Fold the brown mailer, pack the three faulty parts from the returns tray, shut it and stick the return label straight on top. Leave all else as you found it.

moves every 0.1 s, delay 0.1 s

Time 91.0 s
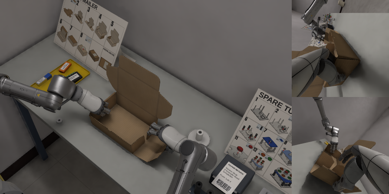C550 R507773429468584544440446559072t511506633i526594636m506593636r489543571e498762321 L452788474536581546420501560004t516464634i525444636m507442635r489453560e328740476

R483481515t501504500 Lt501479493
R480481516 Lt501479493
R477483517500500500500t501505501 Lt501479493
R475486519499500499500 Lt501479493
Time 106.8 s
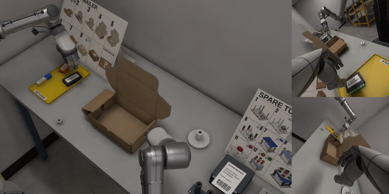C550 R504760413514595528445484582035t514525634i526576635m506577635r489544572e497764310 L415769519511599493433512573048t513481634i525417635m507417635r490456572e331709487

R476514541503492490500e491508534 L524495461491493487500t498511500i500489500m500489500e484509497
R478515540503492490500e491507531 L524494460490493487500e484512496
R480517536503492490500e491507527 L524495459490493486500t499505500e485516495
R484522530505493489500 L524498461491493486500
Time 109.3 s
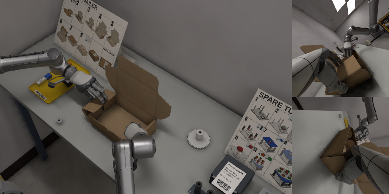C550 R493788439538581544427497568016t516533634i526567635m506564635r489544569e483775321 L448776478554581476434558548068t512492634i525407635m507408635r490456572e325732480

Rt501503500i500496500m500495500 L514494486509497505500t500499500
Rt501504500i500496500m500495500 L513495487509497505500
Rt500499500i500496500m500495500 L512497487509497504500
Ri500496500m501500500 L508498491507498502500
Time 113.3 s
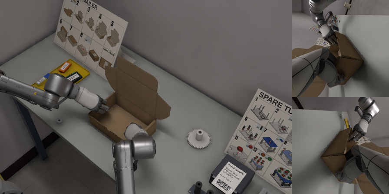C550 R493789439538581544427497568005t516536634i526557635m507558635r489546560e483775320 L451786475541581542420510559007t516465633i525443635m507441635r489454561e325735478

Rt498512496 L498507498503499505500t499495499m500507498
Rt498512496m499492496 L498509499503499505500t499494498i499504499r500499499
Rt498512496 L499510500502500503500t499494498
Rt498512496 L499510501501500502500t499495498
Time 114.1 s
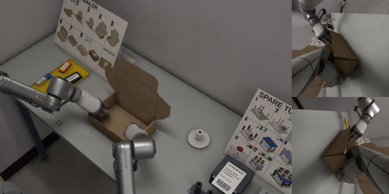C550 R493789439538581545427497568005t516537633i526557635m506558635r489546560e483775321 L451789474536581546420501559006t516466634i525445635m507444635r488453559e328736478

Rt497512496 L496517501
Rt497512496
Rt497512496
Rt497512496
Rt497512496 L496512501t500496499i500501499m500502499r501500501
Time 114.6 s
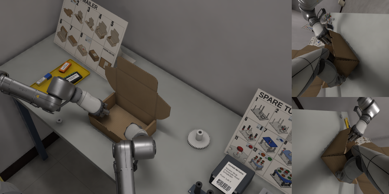C550 R493789439538581545427497568005t516537633i526557635m506558635r489546560e483775321 L451790474535581546420501559006t516467634i525445635m507444635r488453558e328736478

Rt497512496 L496506501t500499500i500501500m500501500r500500501
Rt496512496 L496499501t500501500i500499500m500499500r500500501
Rt496512497 L497494501r499500500
Rt496512497 L498490501t500502500i499500499m500500499r500500499
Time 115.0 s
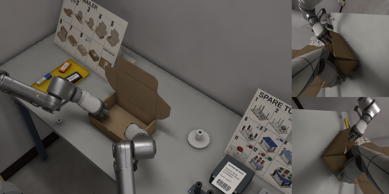C550 R493789439538581544427497568005t516536633i526557635m506558634r489546560e483775320 L450789474534582546419501559010t516467634i526442636m507441636r488453559e328735479

Rt496512497i499497499 L498487500500500498500i499500499m500501499
Rt496513496m500493497 L499486500t499505500i499497499m500498498
Rt496513496 L499485500t499508500i500489499m499490498r501501502
Rt496513496 L499487500t499509500i500483499m499484498r501501508
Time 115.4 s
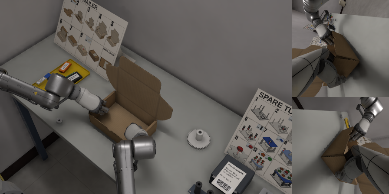C550 R493789439538581544427497568005t516536634i525557635m507557634r489546560e483775320 L450783474536581546419502559019t515472634i525438635m508436635r488453559e327732480

Rt496513496 L499492500t499505500i501485499m499485498
Rt496513496 Lt500501500i501494500m500494500r500500507
Rt496513496 Lt500498500i501500501m500501501r500501505
Rt496513496 Li500502501r500502504
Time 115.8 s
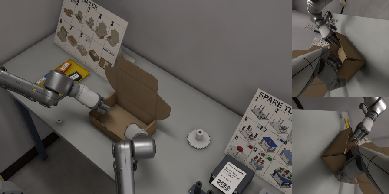C550 R493789439538581544427497568005t516536634i525557635m507558635r489546560e483775320 L450781474536581546419502559036t514477634i526425635m507424634r489454568e327731480

Rt496513496 L500500499t500497501m500502501r500502503
Rt496513496 Lt500497500
R501502498499501501500t497508498i500498499m499496498 L500495499498499501500t500499500i500499500m500499500
R501500497499502501500t499501500i500499500m500499500 L499484499493498502500
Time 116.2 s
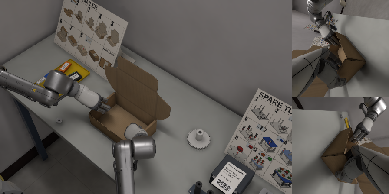C550 R493789439538581544427497568005t516536634i525557635m507558635r489546560e483775321 L450780474535582545419503559032t515473634i526426635m507426635r489456571e327730481

R501498496500502500500t500499500i500501500m501500500 L498474498489497503500
R500496497m501500500e497502502 L497470497487497504500i500499500
R500491497499501501500t500499500i500501500m500501500 L491474503489498505500
R500482498498501504500i500502500 L476485514492499505500
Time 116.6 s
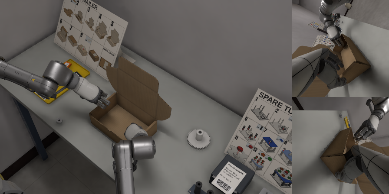C550 R493787438538582543428497570009t516534634i526559635m508559635r489546560e482775321 L448770474529590532416507554033t515474634i526424635m507425635r489456571e326716485

R500473497497501507500t499496500i500504500m499504499 L463495524494501505500
R498464496496503510500t499493499i500511500m499512499r500498504 L458499528494502505500
R500461492496505511500t498490500i500514500m500514500r500499506 L459500529494501505500
R505464485496506510500t499491500i500513500m500512501r500499506e513489507 L460499530495501505500
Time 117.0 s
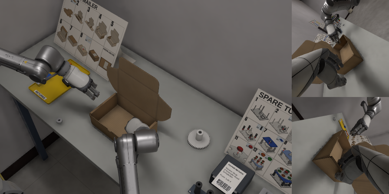C550 R493775436530588538431492572021t515529634i526566635m507567634r489545563e488770325 L433769484524594524417507555034t515474634i526424635m507425635r489456571e314701485

R509469477496506510500t499495500r500499506e511491499 L461498530495502505500
R512473469497506509500t500499500m500503500r500499505 L459498529495502506500
R516476464498507508500t500501500 L458498529495501506500
R519480461498507508500t500502500 L459499529495501506500
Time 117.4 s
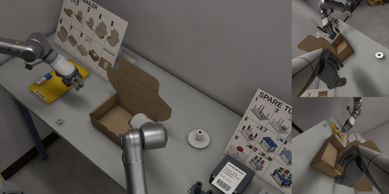C550 R497763425521593531440487579037t514523634i526576635m507576635r489544570e493767320 L415769497517597517418505556034t515474634i526424635m507425635r489456571e305695482

R521484460498507508500 L459500530495502505500
R522488460498506509500e506494474 L459500530494502505500
R520492466497505509500e504495479 L459500531494502506500
R511496481 L459501530495502506500
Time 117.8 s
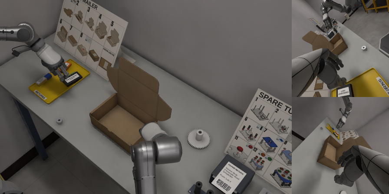C550 R505756408512595527450482585036t514525634i526576635m507577635r489544571e496764308 L397768510511599508419505558034t515474634i526424635m507425635r489456571e300694480

L459501530495501506500
L458500531495501506500e506503503
L464499526496501505500e508500504
L481499512498501503500e506502503
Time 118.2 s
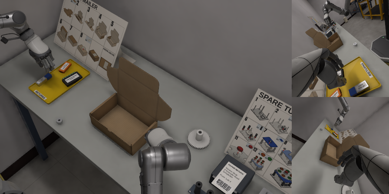C550 R507756406510596526451482586036t514525634i526576635m507577635r489544571e496764307 L379769523505600500419504559034t515474634i526424635m507425635r489456571e301695480

Le504503502
L499500499
hold
hold
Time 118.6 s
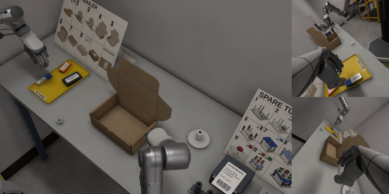C550 R507756406510596526451482586036t514525634i526576635m507577635r489544571e496764307 L376769525503600499420503560034t515474634i526424635m507425635r489456571e301695481

hold
hold
R500499498
R500499497
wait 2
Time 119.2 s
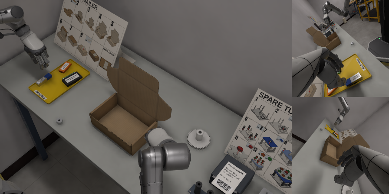C550 R507756405510596526451482586036t514525634i526576635m507577635r489544571e496764307 L376769525503600499420503560034t515474634i526424635m507425635r489456571e302695481

R500500499 L499514497t500499500
L499529496
L500532497500499500500t501491498i500504499m500504499r500500499
L500529498t500499500i500501500m500501500r500500501
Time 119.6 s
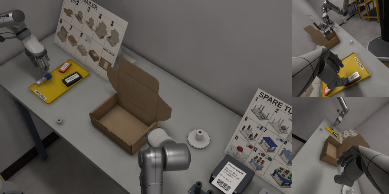C550 R507756405510596526451482586036t514525634i526576635m507577635r489544571e496764307 L376779524502600499420503559031t515472634i526425635m507425635r489456571e303700481

L500524498t500498500i500501500m500501500r500500501
L501519499t500490498i499505500m500505499r500500498e507509501
L501516498t500502500i500499500m500499500r501500500
L500513498t500494498i500503499m500504499r500500499
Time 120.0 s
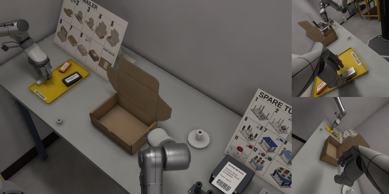C550 R507756405510596526451482586036t514525634i526576635m507577635r489544571e496764307 L376788524502600499419503559020t516465633i525429635m507429634r489456570e305705482

L500507498t499507501i501498500m500498501r500500501
Lt499505502m500499501
Lt499506502r500500501
hold
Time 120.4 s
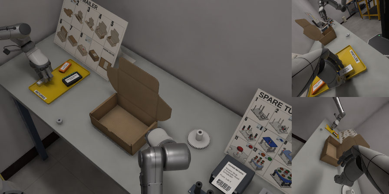C550 R507756405510596526451482586036t514525634i526576635m507577635r489544571e496764307 L377791524502600499419503559028t515471634i526427635m507428635r489456571e305706482

hold
L503500496
L506500494
L507501494
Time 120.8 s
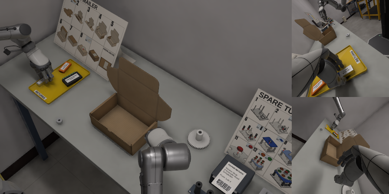C550 R507756405510596526451482586036t514525634i526576635m507577635r489544571e496764307 L378791523502600499419502559031t515474635i526427635m507427635r489457571e305706482

L507502494t500498500
L506505495t501497499
L504507496500500500500t501496499
L502507496t501494499
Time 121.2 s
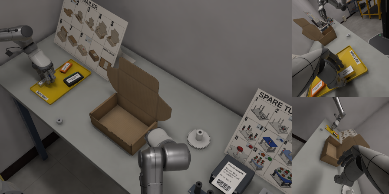C550 R507756405510596526451482585036t514525634i526576635m507577635r489544571e496764307 L380791522502600500419501559033t514476634i526427635m507427635r489457571e306707482

L502507497
Lt501491499
Lt502490499
Lt502490499
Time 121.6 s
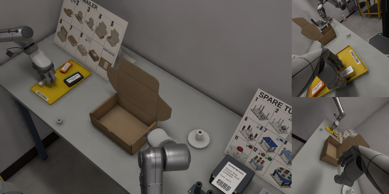C550 R507756405510596526451482585036t514525634i526576635m507577635r489544571e496764307 L380791522501600501419500559033t514476634i526427635m507427635r489457571e306706482

Lt502489499
hold
Lt502489499
hold
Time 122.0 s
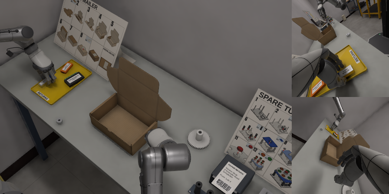C550 R507756405510596526451482586036t514525634i526576635m507577635r489544571e496764307 L380791522501600501419500559030t515473634i526427635m507427635r489457571e306706482

hold
hold
L495503501t501495500m500501500
L491500504t500499500i500503501m500505500
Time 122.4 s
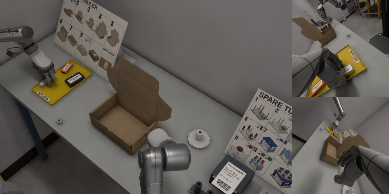C550 R507756405510596526451482586036t514525634i526576635m507577635r489544571e496764307 L380791522501600500419501559025t515468634i526427635m507427635r489457571e306707482

L492500503t500503500
Li500504500m500505500
Li500506500m500499500
Li500506500
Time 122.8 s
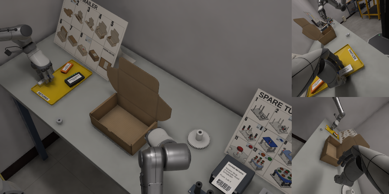C550 R507756405510596526451482586036t514525634i526576635m507577635r489544571e496764307 L378792523502600499419502559024t515471634i526431636m507431636r489457571e306707482

Li500506500
Lt500497500i499502499m500504499
Lt501492498i499502498m500506498r500500498
Lt501488498i499504498m500507498r500500497
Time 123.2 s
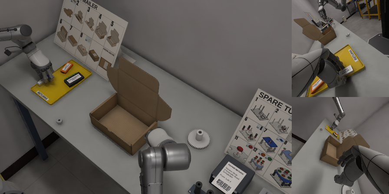C550 R507756405510596526451482586036t514525634i526576635m507577635r489544571e496764307 L378792523502600499419502559019t515469634i526434635m507433635r489456570e305707481

L500497498t501486497i499507498m499507498r500500497
L502495498t501486496m499507497r500500497
L503491497t501485496i498509498m499509497r500500497
L504486496t501484495i498509497r500500497
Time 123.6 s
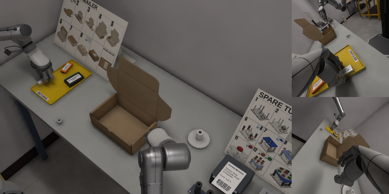C550 R507756406510596526451482586036t514525634i526576635m507577635r489544571e496764307 L378790523502600499419502559017t516468634i526435635m506434635r489456567e305706481

L504481496t501484496r500499497e500490501
L504477496t501484496m500508497r500499497e500487501
L503479496t501484495r500499497
L502488497t500483495r500499497
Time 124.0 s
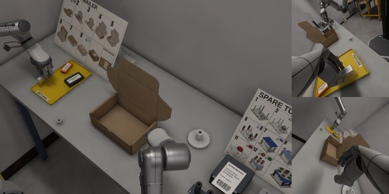C550 R507756405510596526451482586036t514525634i526576635m507577635r489544571e496764307 L380781522502600500419502559017t515468634i525436635m507435635r489455563e304701481

Lt500483495
Lt500484495r500499498
Lt500484495r500499499
L500494498t500484495
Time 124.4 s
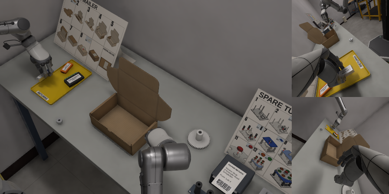C550 R507756406510596526451482586036t514525634i526576635m507577635r489544571e496764307 L380781522502600499419502559017t515468634i525435635m507434635r489454560e304701481

L500483497t500484495
L506476493t500484495
L521481483t500484495
L534488474500501500500t499484495e510497504
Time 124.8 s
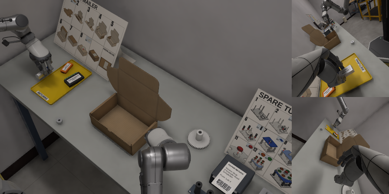C550 R507756405510596526451482586036t514525634i526576635m507577635r489544571e496764307 L384774518502600499419502559017t515468634i525436635m507435635r489454560e303697481

L541494470t499483495i499508498e515498506
L543496469500501500500t499484495
L543496468t499484495
L543495467500501499500t499484495i499508497
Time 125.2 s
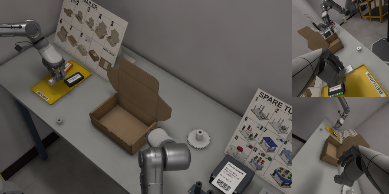C550 R507756406510596526451482586036t514525634i526576635m507577635r489544571e496764307 L403772505501600499420501560017t515468634i525435636m507434635r489454560e310697484

L543496466500502499500t499484495e526504507
L543496467t499484495e529502507
L542496468500501499500t499483495
L541496468500501499500t499484495
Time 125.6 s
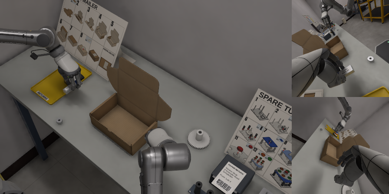C550 R507756405510596526451482586036t514525634i526576635m507577635r489544571e496764307 L422771491502600499421502562017t515468634i526436635m507434635r489454560e322699487

L541495468500501499500t499484495
L540495468500501500500t498484495e535504503
L540496468500502500500t498484495e538503502
L540497468t498484495e539504500
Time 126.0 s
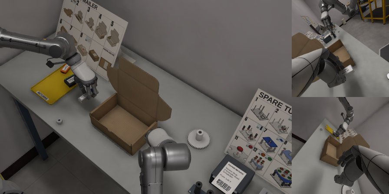C550 R507756405510596526451482586036t514525634i526576635m507577635r489544571e496763307 L440769478501600499423502564017t515468634i526436635m507434635r489454560e337700488

Re501502503 L541497469500501499500t498484495e540504499
L541496470t498484495i499507498e541503497
L541497470500501499500t498484495e541504495
L542495470t498484495
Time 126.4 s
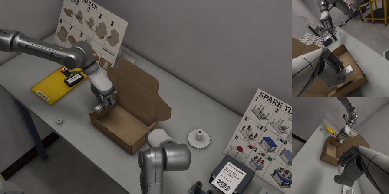C550 R507756405510596526451482586036t514525634i526576635m507577635r489544571e496764307 L462768463501600498424502565017t516468634i526435636m507434635r489454560e355701487

L541495469501501499500t498484495
L541495467501502499500t498484495
L541497467t498484495e546502484
L534497472t498484495
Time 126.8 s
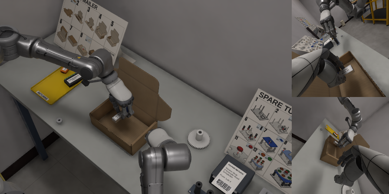C550 R507756405510596526451482586036t514525634i526576635m507577635r489544571e496764307 L480767449501600499425502567017t516468634i526435636m507434635r489454560e374702481

L517498485500500499500t497484495
Lt497484495
Lt497484495
Lt497484495
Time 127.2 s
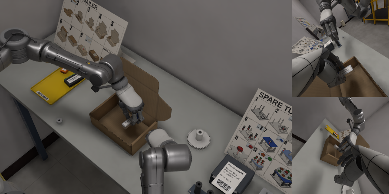C550 R507756405510596526451482586036t514525634i526576635m507577635r489544571e496764307 L483767447502600499425502566017t516468634i526435636m507434635r489454560e379702479

Lt497484495
L499500499t497484495
L499512499t497484495m500509496
L499527500t497484495
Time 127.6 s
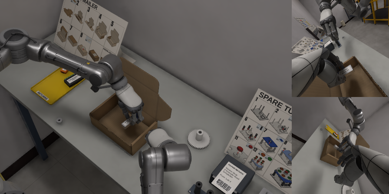C550 R507756405510596526451482586036t514525634i526576635m507577635r489544571e496764307 L483769446502600499425502566017t516468634i526435636m507434635r489454560e379704479

L499534501t497484495
L498534501t497484495
L498530500t497484495e503516495
L499526499t497484495
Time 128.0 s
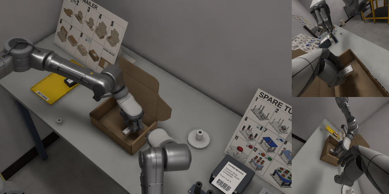C550 R507756405510596526451482586036t514525634i526576635m507577635r489544571e496764307 L483785447502600499425502567017t515468634i526436636m507434635r489454560e380712477

L498520499t497484495
L498515500t497484495
L498509500t497484495
Lt497484495i499506498
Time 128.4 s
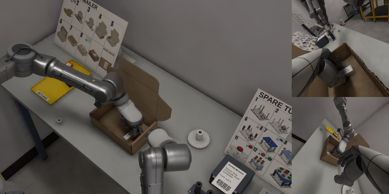C550 R507756405510596526451482586036t514525634i526576635m507577635r489544571e496764307 L483792447502600499425502566017t515468634i526436636m507435635r489454560e381717476

Lt497484495
Lt497484495
Lt497484495
Lt497484495
Lt496484495
L498498500t496484495
Lt496484495
Lt496484495
Lt496484495
Lt496484495
Lt498490498i499504499m499505498
L498499500t500498500i500501500m500501500
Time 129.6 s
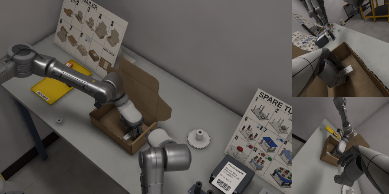C550 R507756405510596526451482586036t514525634i526576635m507577635r489544571e496764307 L483791447502600499425502566017t515468634i526435636m507434635r489454560e381717476

Lt500501500i500499500m500499500
hold
Li500499500m500499500
Lt500501500i500499500m500499500
Lt499504500i500496500m500496500
hold
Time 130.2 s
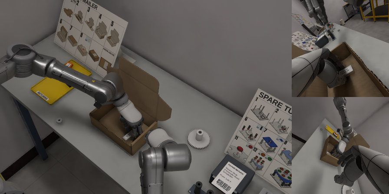C550 R507756405510596526451482586036t514525634i526576635m507577635r489544571e496764307 L483791447502600499425502566023t515471634i526433636m507431635r489454560e380717476

Li500495500m500496500r500501502
L499499500t500499500i500496500m500497500r500501506
L499494500r500503507
L498480500t500498500r500501506
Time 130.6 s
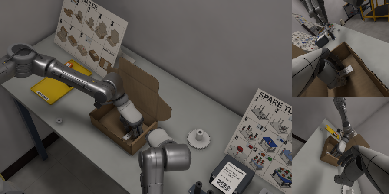C550 R507756405510596526451482586036t514525634i526576635m507577635r489544571e496764307 L483791447502600499425502566029t515473634i526427636m507427635r489455566e380716476

L497466501r500501503
L496456502r500500502e496474507
L491456506500499500500r500500502e491473509
L481466515500498500500r500500502e482480511
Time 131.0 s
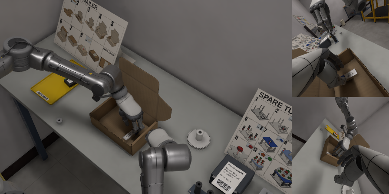C550 R507756405510596526451482585036t514525634i526576635m507577635r489544571e496764307 L482776448503600499425502566029t515472634i526427636m507427635r489456569e377706480

L472479524500498501500e471488512
L463489531499497501500m499500500r500500501e466493512
L459496534499496500500e460496512
L458498535500496500500e460497510
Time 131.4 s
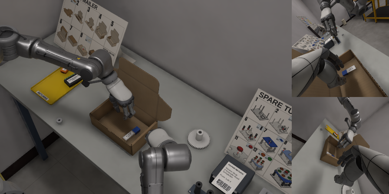C550 R507756405510596526451482585036t514525634i526576635m507577635r489544571e496764307 L467768461503600499422503562029t515472634i526427636m507427635r489456571e361701485

L458499534500497501500e462499507
L458497533500497501500e461497505
L459497532500496500500e463495504
Re502502502 L459498533500496500500e465496502
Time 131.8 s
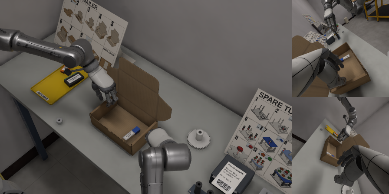C550 R507756405510596526451482586036t514525634i526576635m507577635r489544571e496764307 L451767474503600500419502559029t515472634i526427636m506427635r489456571e342699488

L461497536499497501500e470496500
L462496538500497501500
L462499539500496501500
L464498541500496501500
